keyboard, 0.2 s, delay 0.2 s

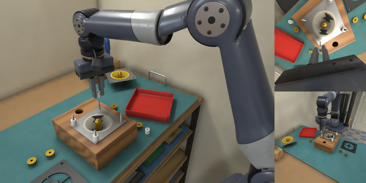R -129 357 566, 0 100 -1, -83 0 -55, 15. Camera 511, 0 53 85, 100 0 0

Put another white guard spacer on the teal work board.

> w34 x15
